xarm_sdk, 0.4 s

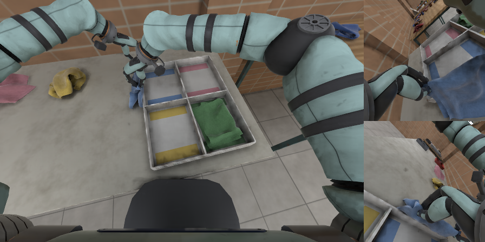R 520 161 105, 0 5 -100, 0 100 5, 0, tips 12 34 103, 14 47 104, 3 46 104. L 654 197 106, -2 2 -100, -56 83 3, 0, tips 13 -37 103, 21 -46 105, 4 -45 105. Base. Head 0 49. Camera 193 1 449, 46 0 -89, 0 -100 0
right.set_servo_cartesian([519.6, 161.1, 105.3, 177.2, 0.1, -179.7])
right.set_gripper_position(2)
right.move_thumb(12.0, 33.6, 103.3)
right.move_index(14.4, 46.7, 104.3)
right.move_middle(3.4, 46.0, 104.2)
left.set_servo_cartesian([654.1, 196.6, 105.7, 178.2, -0.2, -145.8])
left.set_gripper_position(0)
left.move_thumb(13.3, -37.4, 102.5)
left.move_index(20.6, -46.5, 105.0)
left.move_middle(3.9, -45.1, 104.7)
base.move(0.0, 0.0, 0.0)
head.move(0.0, 48.7)

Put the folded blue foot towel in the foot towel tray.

right.set_servo_cartesian([525.2, 138.0, 100.9, 175.3, -0.1, -179.7])
right.set_gripper_position(0)
right.move_thumb(15.8, 53.8, 94.0)
right.move_index(16.3, 32.7, 98.3)
right.move_middle(3.8, 40.2, 101.4)
left.set_servo_cartesian([660.2, 173.7, 100.8, 177.0, 0.0, -145.8])
left.move_thumb(15.3, -55.0, 94.0)
left.move_index(16.7, -32.9, 98.9)
left.move_middle(3.7, -38.4, 101.5)
